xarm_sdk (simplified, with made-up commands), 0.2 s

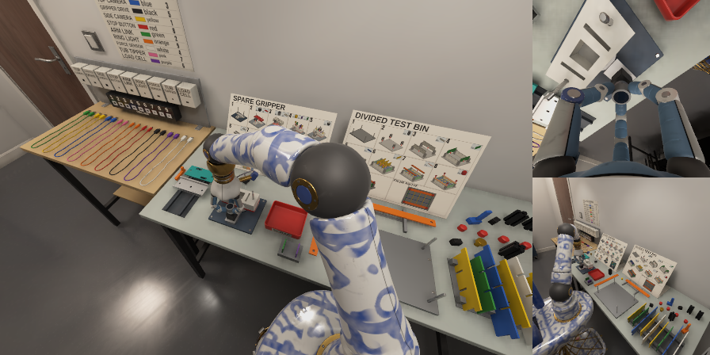R 351 424 885, -1 2 -100, -97 -24 0, 24, tips 0 -20 146, 17 10 146, -17 9 146. Base. Camera 14 178 1478, 63 22 -75, 33 -94 0
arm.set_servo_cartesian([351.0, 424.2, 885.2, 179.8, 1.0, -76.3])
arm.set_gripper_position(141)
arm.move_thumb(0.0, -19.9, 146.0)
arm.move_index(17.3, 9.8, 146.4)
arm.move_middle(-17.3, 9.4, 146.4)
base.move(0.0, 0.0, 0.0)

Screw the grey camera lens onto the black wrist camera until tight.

arm.set_servo_cartesian([351.2, 423.4, 880.9, 179.3, 0.9, -76.3])
arm.set_gripper_position(52)
arm.move_thumb(0.0, -15.4, 144.4)
arm.move_index(11.9, 6.7, 143.6)
arm.move_middle(-10.3, 5.4, 143.4)
